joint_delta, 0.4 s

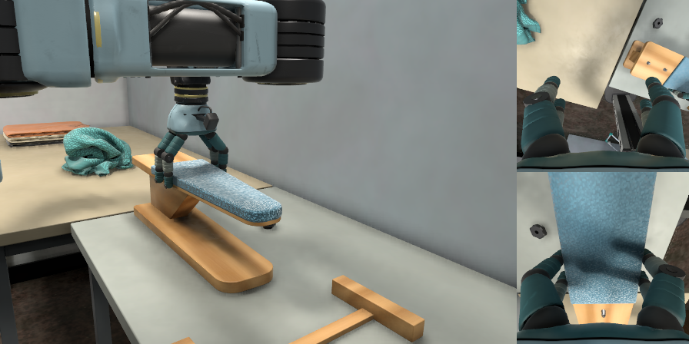R joints 90 29 -91 101 -90 87 90, 453 -59 913, 1 3 -100, -95 33 0, 91, tips 18 -53 131, 19 54 132, -19 58 132, -19 -58 132. L joints 100 44 -72 85 -85 116 -47, 503 243 1097, 0 0 -100, 0 -100 0, 112, tips 19 66 131, 19 -66 131, -19 -66 131, -19 66 131. Torso joints 651. Base. Camera -70 -618 1115, 77 59 -25, 61 -79 1

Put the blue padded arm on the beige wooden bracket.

R496498497498496497500486t500523501i501464500m501468502r501527503
